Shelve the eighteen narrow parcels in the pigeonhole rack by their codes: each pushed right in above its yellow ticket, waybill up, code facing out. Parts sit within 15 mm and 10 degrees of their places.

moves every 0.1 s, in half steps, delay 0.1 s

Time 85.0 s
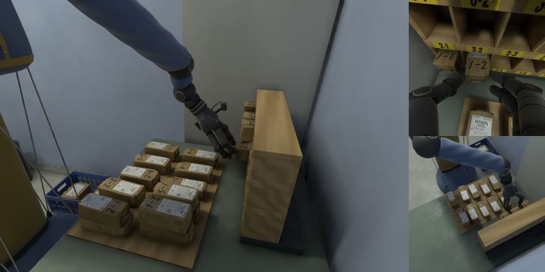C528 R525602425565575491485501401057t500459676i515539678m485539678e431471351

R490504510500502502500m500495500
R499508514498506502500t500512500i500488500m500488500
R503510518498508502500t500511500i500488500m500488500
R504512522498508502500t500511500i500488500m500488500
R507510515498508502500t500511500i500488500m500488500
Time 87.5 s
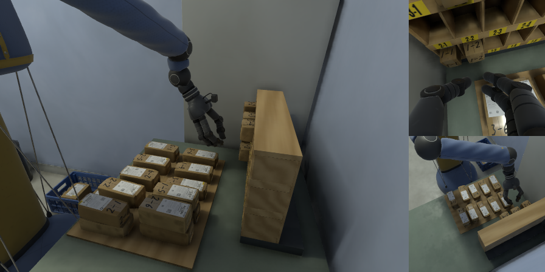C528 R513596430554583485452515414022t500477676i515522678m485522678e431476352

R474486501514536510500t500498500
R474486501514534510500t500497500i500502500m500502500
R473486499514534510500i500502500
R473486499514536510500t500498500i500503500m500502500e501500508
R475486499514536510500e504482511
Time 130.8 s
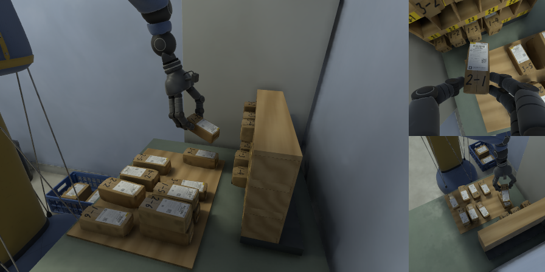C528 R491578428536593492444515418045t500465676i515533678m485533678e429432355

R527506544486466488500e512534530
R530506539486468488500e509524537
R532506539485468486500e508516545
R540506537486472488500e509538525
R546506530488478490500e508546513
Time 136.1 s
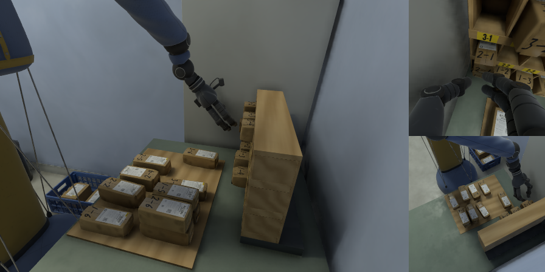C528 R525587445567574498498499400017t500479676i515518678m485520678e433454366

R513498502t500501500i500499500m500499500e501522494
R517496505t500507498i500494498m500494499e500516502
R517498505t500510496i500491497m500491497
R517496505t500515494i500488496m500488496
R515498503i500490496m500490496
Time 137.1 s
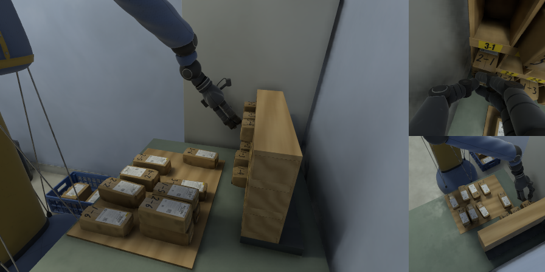C528 R531587446567574499499500400000t500493673i515506676m485508675e433458365

hold
Ri500505502
R498498502t500497500i500507501m500502500
R488494500
R471492499t500496500i500509501m500504500
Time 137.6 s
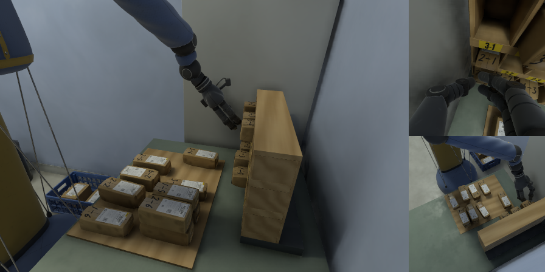C528 R531586446567574499499500400005t500485676i515512677m485514678e433458365

R446488494t500495500m500505500
R428486487i500503500m500505500
R423484470500504500500t500493500i500504500m500507500
R426486455498506500500t500496500m500505500
R432490440498508500500t500493500i500506500m500508500
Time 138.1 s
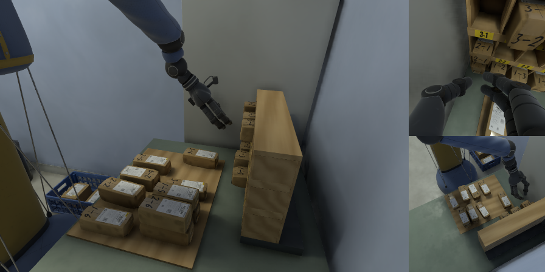C528 R519584443567574499499500400018t500479676i515521678m485519678e432454358

R438492430500508500500t500496500i500504500m500504500
R441492426500510500500t500492500i500508500m500508500
R443490425498510502500t500496500i500504500m500504500
R441490426498510502500t500492500i500508500m500508500e484484446
R441490426498510500500t500496500i500504500m500504500e482482446
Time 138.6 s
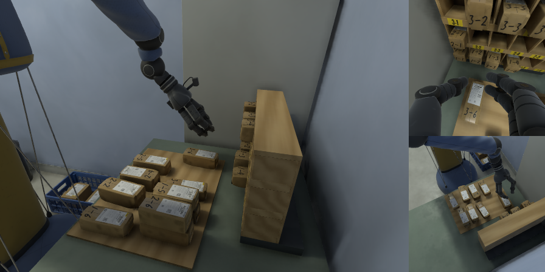C528 R501582424567574494491500400038t500469676i515529678m485529678e429450342

R439490424498510500500t500492500i500508500m500508500
R439490426498508500500t500497500i500504499m500504500
R441496426498508500500t500492500i500508499m500508500
R445498423498508500500t500496500i500504500m500504500
R448502420500508500500t500492500i500508500m500508500e465530413
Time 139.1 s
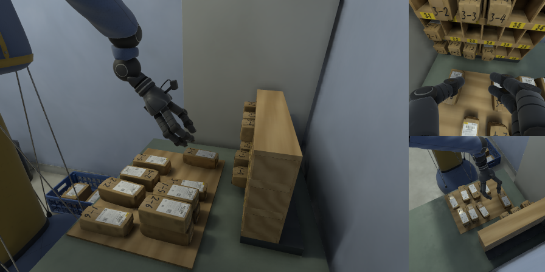C528 R486580404567574489484500401053t500461676i515537678m485537678e424446327

R450504420500508500500t500496500i500504500m500504500e458538404
R448508418498508502500t500493500i500507500m500507500
R448506420498506500500t500496500i500504500m500504500
R449508422498506500500t500493500i500507500m500507500e444542405
R451510422500506500500t500497500i500504500m500504500e436548396
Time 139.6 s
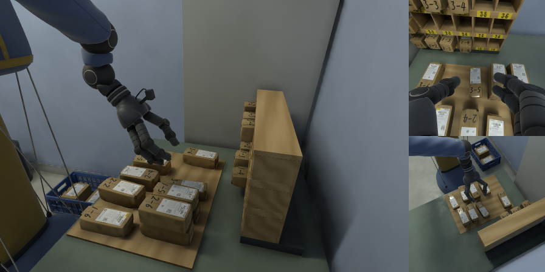C528 R473582382566574485478500402071t500452676i515546678m485546678e414450307

R452516419500506500500t500494500i500506500m500506500
R457524425t500497500
R465532431498502500500t500496500i500504500m500504500e427550412
R472538438e421560415
R479534453500502500500
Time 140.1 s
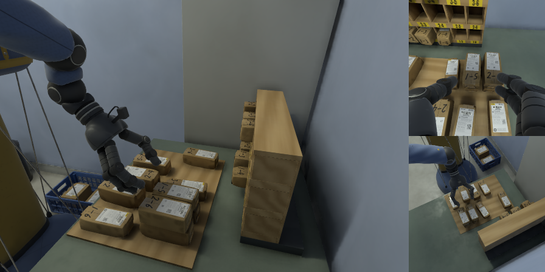C528 R462587362565574482474500403084t500446676i515553678m485552678e398460284

R486524470
R492510489
hold
hold
R498496502
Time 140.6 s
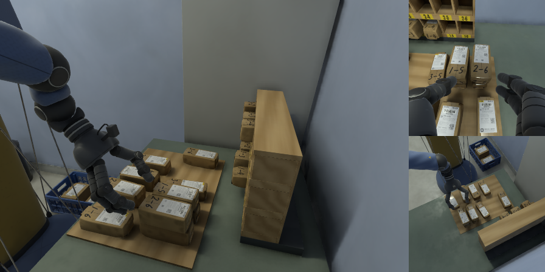C528 R459593354565574482473499404086t500445676i515554678m485554678e390466276

R498498502t500499500i500501500m500501500
R498508502e490516488
R500522502e483534485
R504534499e476550482
R508538499e482544489
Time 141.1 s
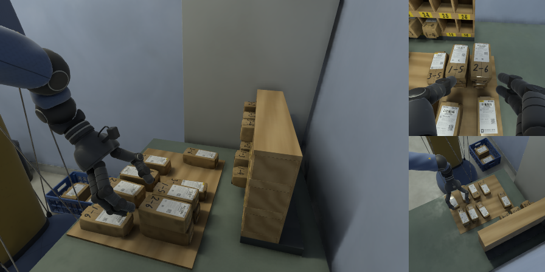C528 R459595354564574482473499404087t500444676i515554678m485554678e388469274

R512526500
R516512499
R520502498
R522498496
R526494495
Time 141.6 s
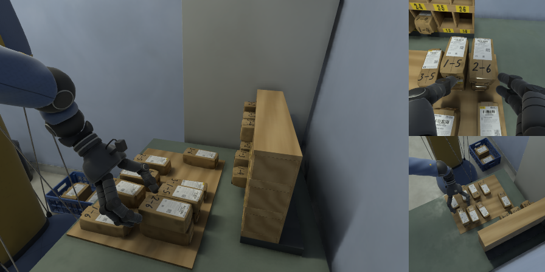C528 R463602353564574482473499404088t500444676i515554678m485554678e387475274

R524496496
R518496499
R512496500t500501500i500499500
R506496499t500505500i500496500m500496500
R498496498t500511500i500492500m500492500
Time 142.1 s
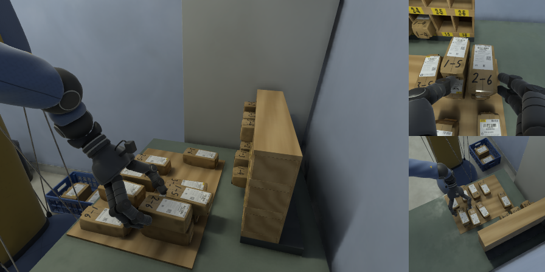C528 R469602352565574482473500404088t500444676i515554678m485554678e388474274

R493496495t500517498i500488499m500487499
R491496494t500516498i500487499m500487499
R491498496t500516497i500485498m500486498
R493498497t500495502i500500501m500501501
Rt500491502i500504501
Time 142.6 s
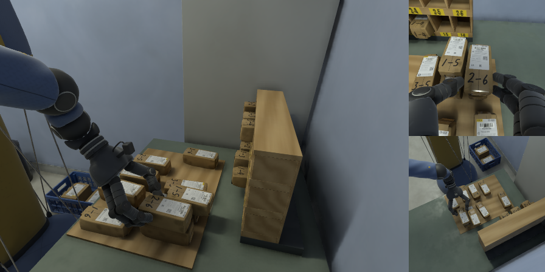C528 R468602350565574482473500404054t500463675i515540677m485540677e386474273

Rt500490502i500505501m500505501
Rt500496500
Rt500499500i500501500m500501500
Rm500499500
R496496503t500504500i500497500m500497500
R496496501t500502500i500499500m500499500
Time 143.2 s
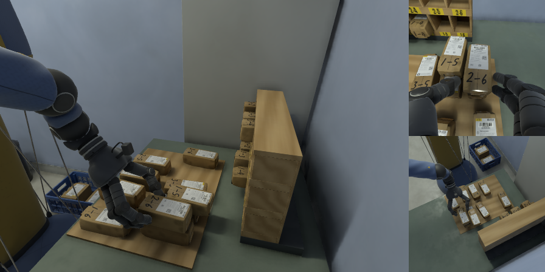C528 R467602350565574482473500404067t500454677i515544678m485544678e386474273

Rt500504500i500496500m500497500
Rt500499500i500501500m500501500
Rt500504500i500496500m500496500
Rt500505500i500495500m500495500
hold
Rt500505500i500495500m500495500
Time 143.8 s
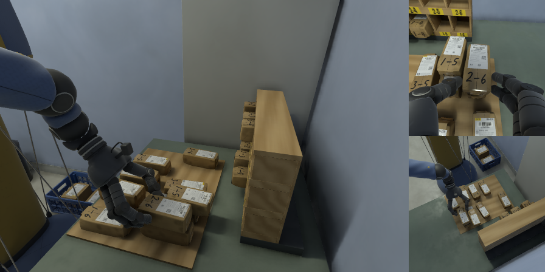C528 R467602349565574482473500404058t500459677i515540678m485540678e385474272

Rt500499500i500499500m500495500
Rt500504499i500497499m500497499
Rt500513497i500491498m500491498
Rt500522494i500485496m500486496
Rt500523493i500484496m500484496
Rt500523494i500482496m500483496
Rt500522494
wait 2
R498490500
R497484494
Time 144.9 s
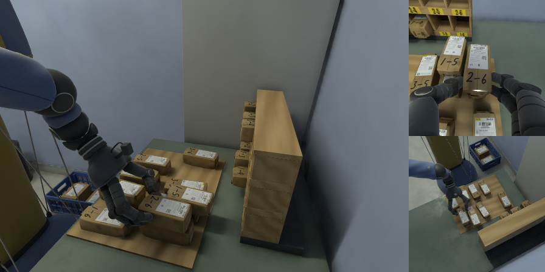C528 R467602349565574482473500404051t500463676i515537678m485536678e385474272

R495478483
R492478467
R488484445e433502447
R484490424e409512436
R481496412e407504438
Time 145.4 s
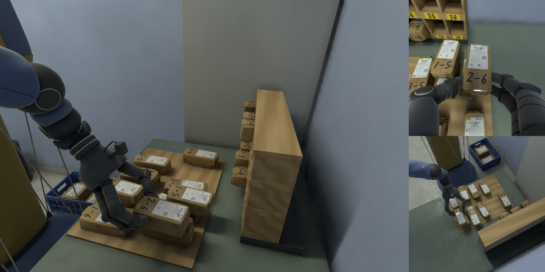C528 R466598342564574482473499404051t500463676i515537678m485536678e378472266

R484500414e419492448
R488514425
R490530437502496498500
R491542443500494500500
R492544449500494500500
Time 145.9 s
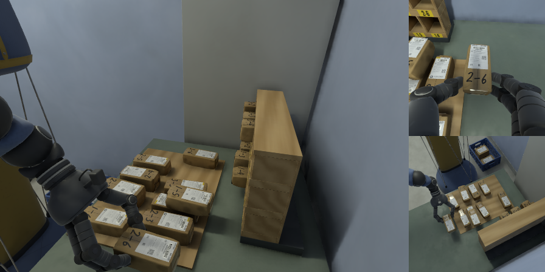C528 R462602321565574483474500403051t500463676i515537678m485536678e359472254

R495540464
R496532478500498498500
R497524493
R496524499e507512505
R496518503
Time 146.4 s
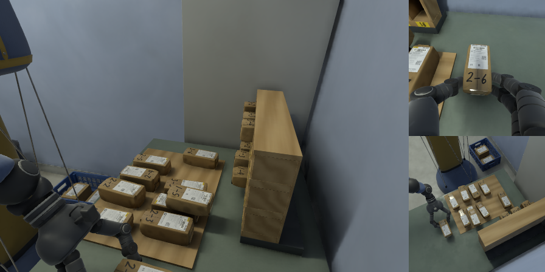C528 R462612312565574484477500403051t500463676i515537678m485536678e354476252

R499510504
R498504502
hold
R498496502
hold
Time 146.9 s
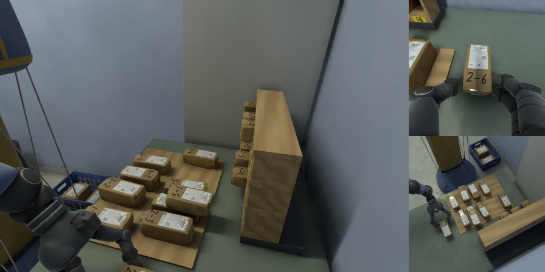C528 R461615312565574484477500403051t500463676i515537678m485536678e356477253

Rt500516496i500487497m500487497
Rt500506499i500495499m500495499
Rt500499500i500501500m500501500
Rt500498500i500502500m500502500
Rt500497500i500503500m500503500
Rt500496500i500504500m500504500
Rt500495500i500505500m500505500
